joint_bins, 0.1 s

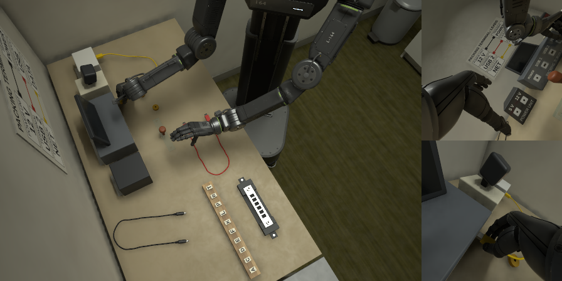R joints 15 4 45 69 -46 -76 105, 340 -553 47, 15 -16 -98, -73 -68 0, 11, tips 13 27 104, 19 51 105, 6 50 105, -9 36 47, -18 35 43. L joints 44 -10 -101 40 -110 -31 153, 499 -241 139, 55 -56 -62, -15 67 -73, 81, tips 13 10 103, 18 -89 104, 3 -90 105, -11 -90 102, -24 -88 86. Torso joints 865. Base. Camera 959 -38 1198, -41 -9 -91, -23 97 1

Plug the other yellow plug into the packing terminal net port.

129 129 128 126 128 128 128 0 128 128 128 128 128 128 128 128 128 128 128 128 128 128 128 128 128 128 128 128 128 128 255 128 128 128 128 128 128 128 128 128 128 128 128 128 128 128 128 128 128 128
